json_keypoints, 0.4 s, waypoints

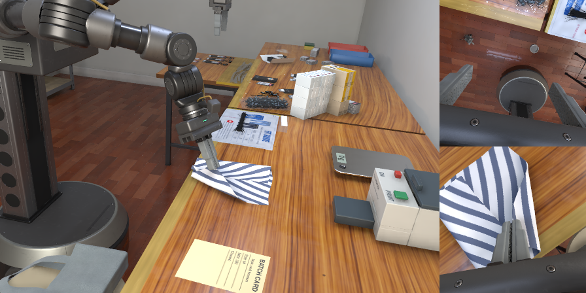R 710 -379 792, 45 -22 -87, -42 -91 1, 2. L 585 241 1012, 0 0 -100, 0 -100 0, 110. Camera 864 -1199 1237, -15 89 -43, 98 20 7
{"right": {"points": [656.3, -352.9, 896.0, 714.9, -369.0, 791.9, 705.7, -388.7, 792.1]}, "left": {"points": [585.6, 241.0, 1131.6, 585.5, 176.0, 1011.6, 585.5, 306.0, 1011.5]}}

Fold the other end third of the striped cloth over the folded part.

{"right": {"points": [642.0, -317.7, 896.5, 702.8, -316.0, 792.5, 700.0, -335.8, 792.5]}, "left": {"points": [585.4, 240.6, 1131.6, 585.3, 175.6, 1011.6, 585.3, 305.6, 1011.6]}}
